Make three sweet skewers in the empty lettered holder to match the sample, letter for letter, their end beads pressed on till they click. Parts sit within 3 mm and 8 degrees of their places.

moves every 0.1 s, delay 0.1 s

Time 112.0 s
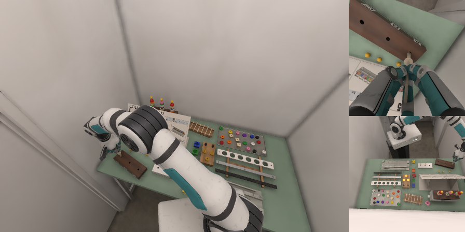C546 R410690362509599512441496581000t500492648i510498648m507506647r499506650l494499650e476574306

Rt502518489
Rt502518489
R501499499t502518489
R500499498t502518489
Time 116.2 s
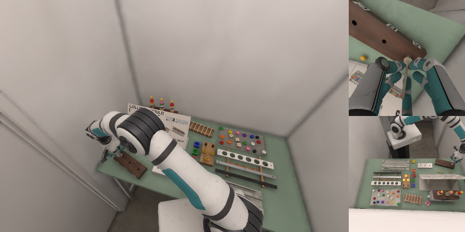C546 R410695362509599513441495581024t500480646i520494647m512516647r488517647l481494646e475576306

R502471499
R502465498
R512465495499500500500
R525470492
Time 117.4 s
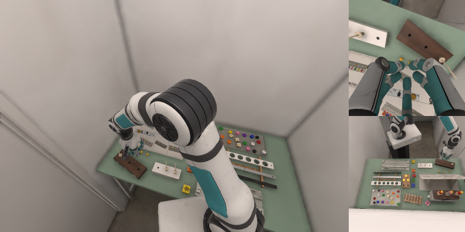C546 R447676351504600507441497581024t500480646i519494647m512516647r488517647l481494646e504546294

R549499485497500501500
R549499486498500501500
R549499486498500502500
R548499486497500502500
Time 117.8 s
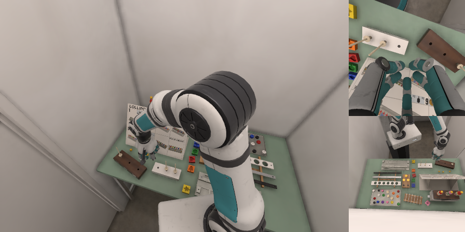C546 R467676345502600503441498581024t500480646i519494647m512516647r488517647l481494646e516540289

R541509487
R532524490499500500500
R519534494499500500500
R508537498
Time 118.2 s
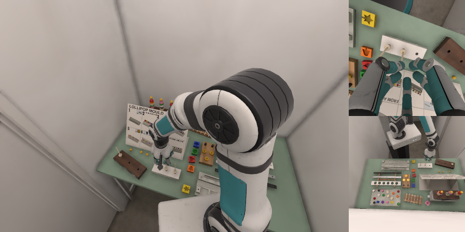C546 R482683340500600501441499581024t500480646i519494647m512516647r488517647l481494646e518540291

R502534500
R501528500
R502519500
R502512499
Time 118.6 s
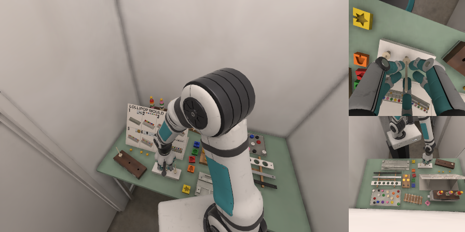C546 R483697340500600500441500581024t500480646i519494647m512516647r488517647l481494646e512545300

R501506499
hold
hold
hold
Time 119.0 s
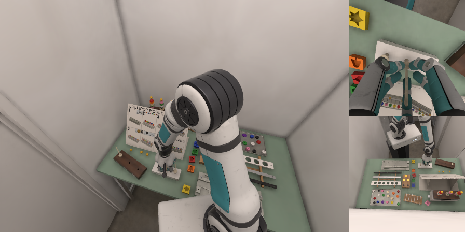C546 R483699340500600500441500581024t500480646i519494647m512516647r488517647l481494646e511546301

Rt500502500i497501500m498498500r501498500l502500500
Rt500504500i495501500m497496500r503496500l504501500
Rt500504500m497496500r503496500
Rt500504500i495502500m497496500r503496500l504501500
Rt500504500i495502500m497496500r503495500l504501500
Rt500504500i495502500m497496500r503495500l504501500
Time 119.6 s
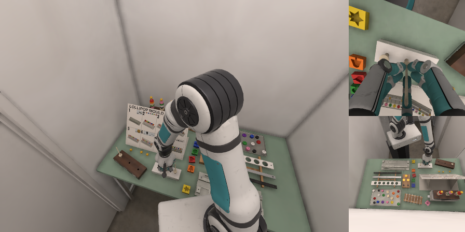C546 R483699340500600500441500581014t500485646i514495647m509512647r491513647l485495646e511546301

Rt500504500i494502499m497495499r503495499l505502500
Rt500504500i494502499m496495499r504495499l505502500
Rt500505500i493502501m496494500r504494501l505502500
Rt500506499i492502501m495494501r505494501l507502500
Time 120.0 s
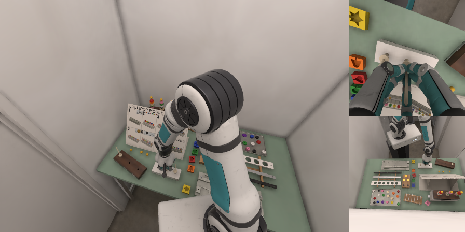C546 R483699340500600500441500581007t500488647i510497648m507509648r493509648l489496648e511546301

Rt500507499m495493500r505494500l508503501
Rt500504498i492503497m495492498r505493497l509503499
Rt500506497i487505494m492489494r509489494l510503493
Rt500508495i483506491m490486491r511485491l514505488
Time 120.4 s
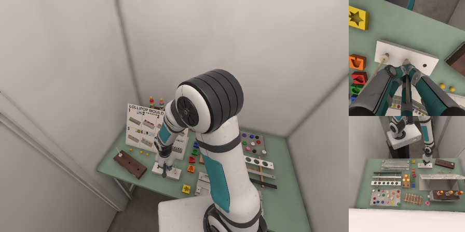C546 R483699340500600500441500581001t500491648i508497651m505507651r494507651l492497651e511546301

Rt500510494i481507489m489485489r511485490l515505487
Rm489486490l514505489
Rt500509495i483506491m491487492l513505491
R502498499t500506496i487505493m493490494r509489493l510505493
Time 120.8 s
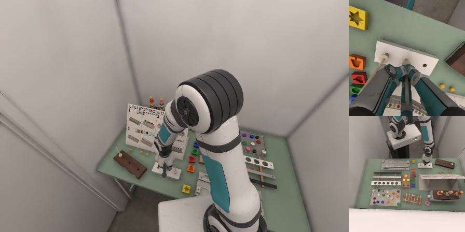C546 R483699340500600500441500581000t500492647i507497651m504506650r495506651l492497648e511546301

R502496499
R501493499
R501488499i488504494r510488492
R501482499
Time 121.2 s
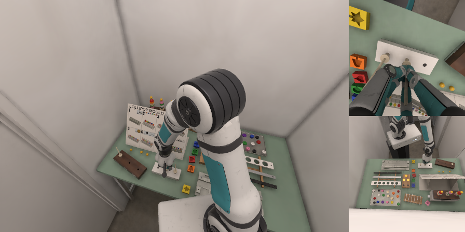C546 R483697340500600500441499581000t500492647i506498650m504506650r494506651l491497648e513545299

R502477499
R498474500
R487478502
R474485504
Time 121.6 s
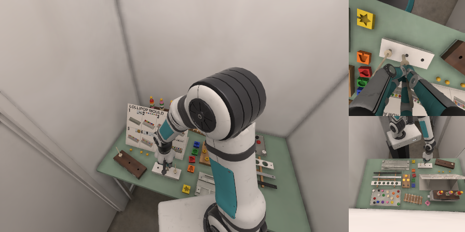C546 R482688340500600501441499581000t500492646i506497650m504506650r494506651l491497648e516541292

R465493506i488503494m493490493r510487491
R461497507
R460499508
R459499508
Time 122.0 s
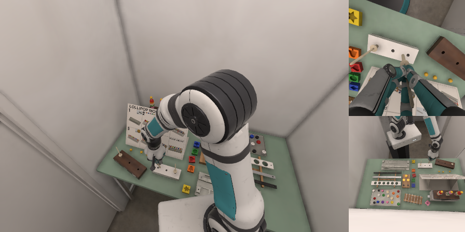C546 R467685343500600500441500581000t500492646i506497650m504506650r493506651l491497648e509544295

R459499507t499506497r511487491l510503494
R460498507
R460498507
R460499507m492491494l511504493
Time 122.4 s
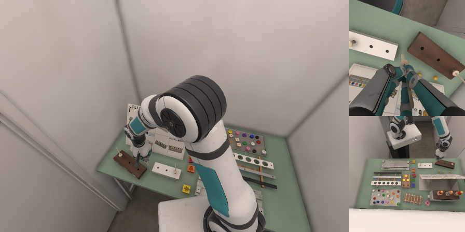C546 R449685347501600500441500581000t500492647i506497650m504506650r493505651l491497648e500550298

R462499506
R465499506
R469499505i489503494l511504494
R475501504
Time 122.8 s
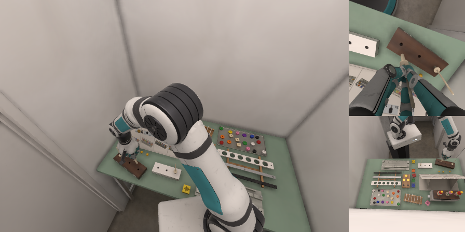C546 R433685350500600500441500581000t500492647i505497650m504506650r493506651l491497648e492556301

R483504503t500507496r511486491l510503495
R490508502i489502494m492492494
R496508501l511504494
R499505500i490501495
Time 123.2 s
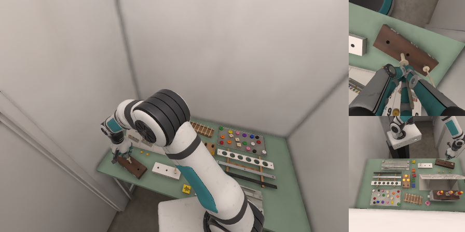C546 R426688351500600500441500581000t500492646i505498650m503506650r493505651l490497648e488560303

R501501499r512486490
Ri489500495m494491495
hold
Ri489499495l511505494
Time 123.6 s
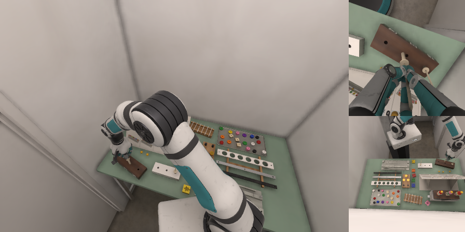C546 R426689351500600500441500581000t500492646i506498650m503506650r493505651l490497648e488560303

Rr513487490
R501500499501500501500
R501500499502500501500
R501500499503500502500
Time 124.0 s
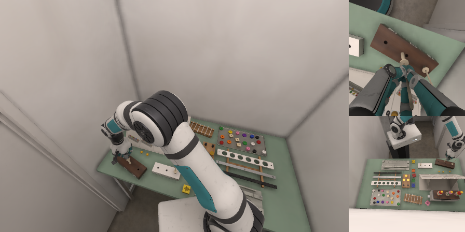C546 R425689351499600502441498581000t500492647i506498650m503506650r493505651l490497648e488560303

R502500498504500503500
R502501498505500504500
R501501498506500504500
R501502498507500504500
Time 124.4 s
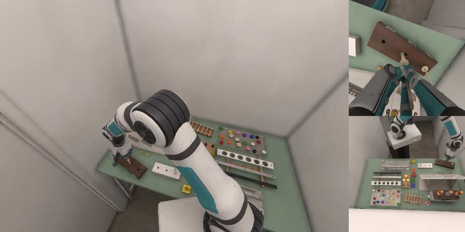C546 R425690351495600508441491581000t500492647i506498650m503506650r493506651l490497648e489558301

R502502498507500504500
R502501499506500504500
R501500499504500504500
R501500498503500502500t499508496
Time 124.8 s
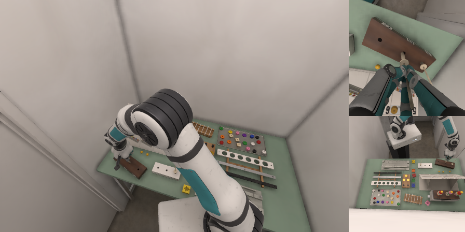C546 R425691351489598517442480579000t500492647i506498650m503506650r493506651l490497648e490556299

R501500498502500501500t499508496
Rt499508496
Rt499508496m494491495
Rt499508496
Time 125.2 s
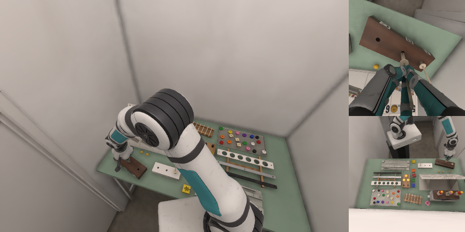C546 R425691351488598519443478579000t500492647i506498650m503506650r493506651l490497648e490556298

Rt499508495l511505493
Rt499508495
R502499500500500502500t499508495
R503500500499500503500t499508495l510504494
R503501499t499508496
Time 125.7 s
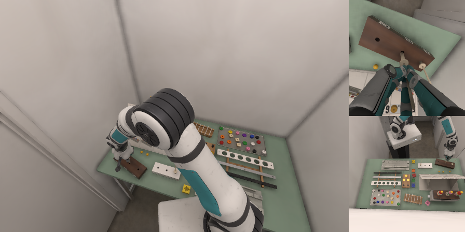C546 R425691351486597518443477579000t500492646i506498650m503506650r493506651l490497648e491556299

R502502499t499508496
R501503499t499508496l511505494
R501504499t499508495
R502506499
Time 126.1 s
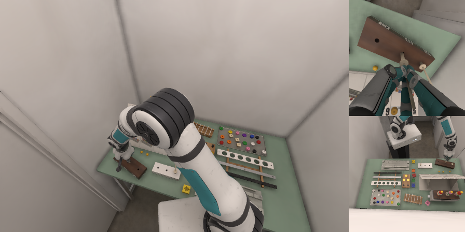C546 R425693351485597518443477579000t500492647i506498650m503506650r494506651l490498648e490556299

R502508499t499509495i487499494m492490493r513484489
R503511498t499509495i486499493m491488492r514483488
R503514498t499509494i485499492m491487491r515482487l512504493
R504516498t500507495i483504490m491484489r513484489l516503490
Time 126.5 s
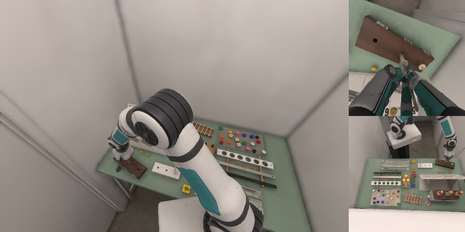C546 R424694352484597519443476579000t500494645i505500650m502508650r494507651l490499648e489557300

R504516498t500507496
Ri484504491m491484490
hold
hold
R504509498
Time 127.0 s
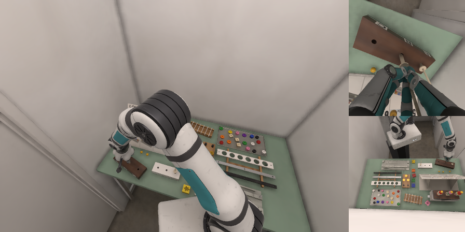C546 R424695352484597519443476579000t500495645i505501649m502508651r494508651l490500648e488558300

R504507498
R504503498
R504500498
R504499498
R503498498
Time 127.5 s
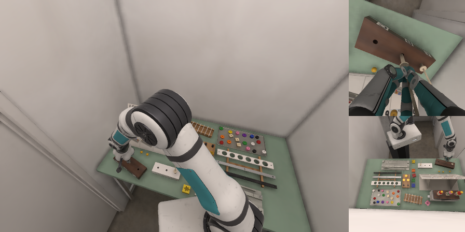C546 R425694351485597518443477579000t500494646i505500650m502508650r494507651l490500648e489557300

R502498499
hold
Rr513485490
hold
hold
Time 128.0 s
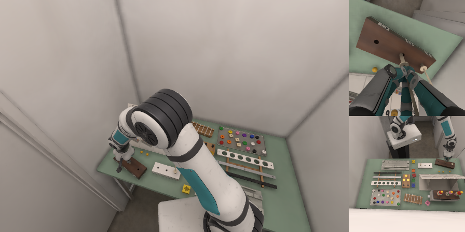C546 R426694351485597518443477579000t500494646i505500650m502508650r493507651l490499648e490557300

Rt500506496i486503492m493485491r512487490l514503491
R502499499501500501500t500505497i489502494m494487493r511489492l513502493
R502499499502500502500
R502498498502500503500l513502493
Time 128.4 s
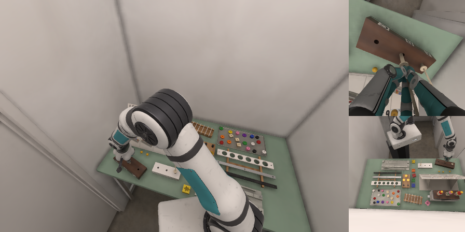C546 R426694351485597519443476579000t500493646i505500650m502508650r493507651l490499648e490556299

R501498498502500503500
R501499499502500503500
R501499499502500503500
R502499499502500503500
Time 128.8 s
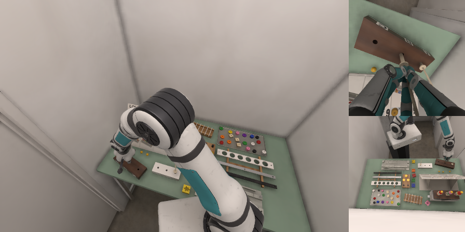C546 R426694351481596521444471578000t500493646i505500650m502508650r493507651l490499648e491556299

R502499498502500502500
hold
hold
hold
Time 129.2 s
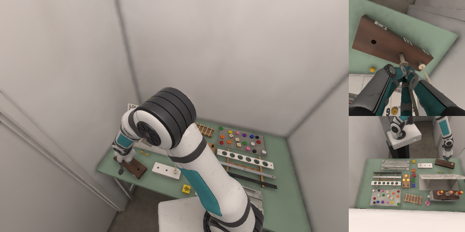C546 R426694351479595523445469577000t500493646i505500650m502508650r493507651l490499648e491555298

R501499500
R500499501
hold
hold
R502500499
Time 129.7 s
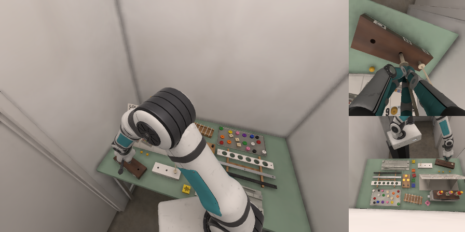C546 R425694351479595523445469577000t500493646i505500650m502508650r493507651l490499648e491555298

R501501499
R501501499t500506497i489503494r512490493
R501501499
R501502499
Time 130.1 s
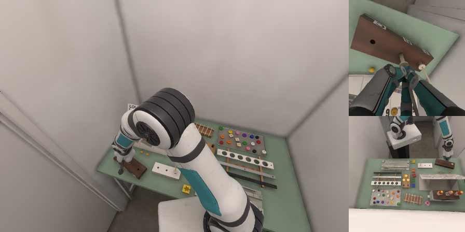C546 R425695351479595523445469577000t500493646i505500650m502508650r493507651l490499648e491556299

R501502499
hold
hold
hold
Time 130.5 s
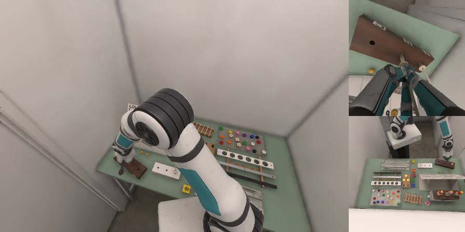C546 R425696351479595523445469577000t500493646i505500650m502508650r493507652l490499648e490556299

R501501499
R501504500
R501507500
R501508499
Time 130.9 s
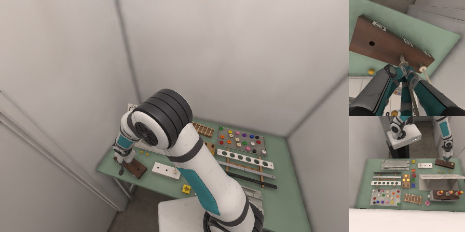C546 R425698351479595523445469577000t500493646i505500650m502508650r493507652l490499648e489557300

R501506499
R502504499
R502502499t499507496i490503494l513503493
hold
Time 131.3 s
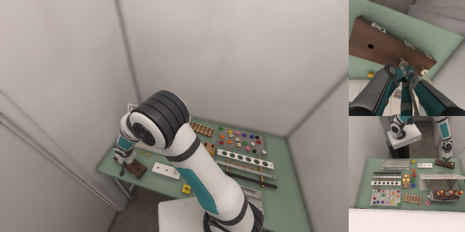C546 R426700351479595523445469577000t500493646i505500650m502508650r493507652l490499648e488559301

hold
hold
Rt500503498i495501498m497493497r506495497l507501497
Rt500499500i501500500m500499500r500499500l500499500
Rm501501499r499500499l499500500
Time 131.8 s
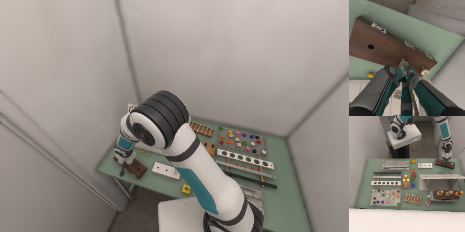C546 R426700351479595523445469577001t500493646i506500650m502509651r494508652l490499648e488559301

Ri501500499m501501498r498501498
Rt500499500i502499498m501501497r499502498l499500499
Ri504499498m502501498r498504498
Rt500495500i505498498m503504499r497506497l495498500
